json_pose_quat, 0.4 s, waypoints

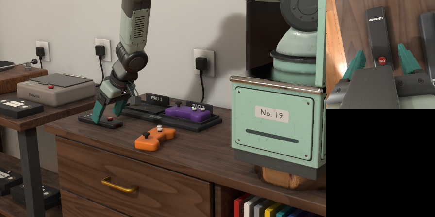R 622 10 36, 53 0 -85, 0 -100 0, 74. Camera -545 1039 487, 65 -71 -27, -74 -67 -4
{"arm": {"position": [0.622, 0.010, 0.036], "rotation": [0.001, 0.961, -0.001, 0.277], "gripper": 0.074}}

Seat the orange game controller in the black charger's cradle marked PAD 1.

{"arm": {"position": [0.581, 0.017, 0.089], "rotation": [0.026, 0.968, -0.119, 0.221], "gripper": 0.094}}
